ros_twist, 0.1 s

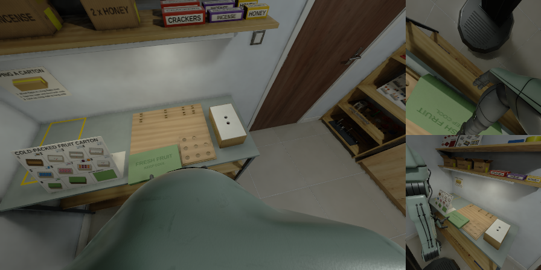R 329 214 65, 94 6 -34, -33 -3 -94, 115, tips 19 -13 147, 31 126 149, 8 126 149, -13 49 80. Base. Head -12 57. Camera 98 -14 869, 53 -11 -84, -20 -98 0

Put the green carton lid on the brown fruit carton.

twist: {linear: {x: 0.013, y: -0.003, z: -0.051}, angular: {x: 0.00, y: 0.00, z: 0.00}}
gripper: {position: 0.115}
thumb: {thumb_x: 0.000, thumb_y: 0.000, thumb_z: 0.000}
index: {index_x: 0.000, index_y: 0.000, index_z: 0.000}
middle: {middle_x: 0.000, middle_y: 0.000, middle_z: 0.000}
ring: {ring_x: 0.000, ring_y: 0.000, ring_z: 0.000}
cmd_vel: {linear: {x: 0.000, y: 0.000}, angular: {z: 0.00}}
head: {pan: 0.00, tilt: 0.00}
